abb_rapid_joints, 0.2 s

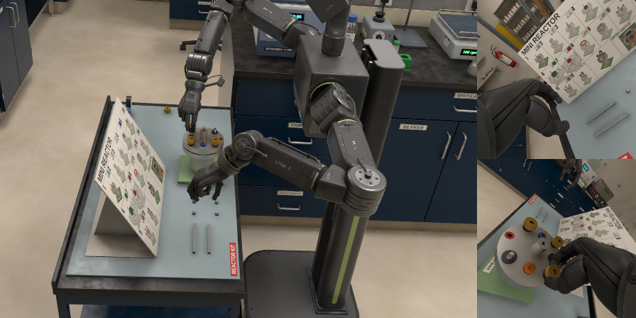R joints 116 33 -130 114 107 -23 -10, 451 -34 167, 2 -1 -100, 25 97 -1, 18, tips 13 21 104, 20 52 105, 5 53 104, -9 34 48, -18 34 44. L joints 125 101 -122 132 65 -65 37, 408 371 207, 0 0 -100, -100 0 0, 33, tips 12 -17 104, 20 -62 106, 5 -62 105, -8 -34 55, -18 -33 50. Torso joints 730. Base. Camera 452 1534 1146, -8 -82 -57, -100 4 8
T_ROB_R: MoveAbsJ [115.6,32.7,-129.9,113.8,107.0,-22.9,-9.8], vmax, fine, tool0;
T_ROB_R: g_MoveTo 18.4;
T_ROB_R: Set_thumb [13.3,21.3,104.2];
T_ROB_R: Set_index [20.0,51.5,105.0];
T_ROB_R: Set_middle [5.4,53.0,104.2];
T_ROB_R: Set_ring [-8.6,34.4,48.2];
T_ROB_R: Set_little [-17.8,34.0,43.5];
T_ROB_L: MoveAbsJ [124.7,101.0,-122.3,132.3,65.3,-64.8,36.7], vmax, fine, tool0;
T_ROB_L: g_MoveTo 32.6;
T_ROB_L: Set_thumb [12.3,-16.7,104.2];
T_ROB_L: Set_index [20.2,-61.7,105.7];
T_ROB_L: Set_middle [4.9,-62.0,105.4];
T_ROB_L: Set_ring [-8.5,-33.6,55.3];
T_ROB_L: Set_little [-18.1,-32.6,49.8];
Set_torso [729.8];
Set_base [0.0,0.0,0.0];

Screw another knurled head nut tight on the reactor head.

T_ROB_R: MoveAbsJ [122.7,27.9,-137.8,119.2,73.9,-17.7,40.7], vmax, fine, tool0;
T_ROB_R: g_MoveTo 3.9;
T_ROB_R: Set_thumb [15.2,40.1,98.8];
T_ROB_R: Set_index [19.1,44.3,103.0];
T_ROB_R: Set_middle [4.8,46.3,101.8];
T_ROB_R: Set_ring [-8.4,35.2,47.4];
T_ROB_R: Set_little [-17.8,34.9,42.5];
T_ROB_L: g_MoveTo 32.3;
T_ROB_L: Set_thumb [12.4,-16.3,104.2];
T_ROB_L: Set_index [20.1,-61.8,105.7];
T_ROB_L: Set_middle [4.9,-62.1,105.3];
T_ROB_L: Set_little [-18.0,-32.5,49.8];
Set_base [0.0,-0.1,0.0];
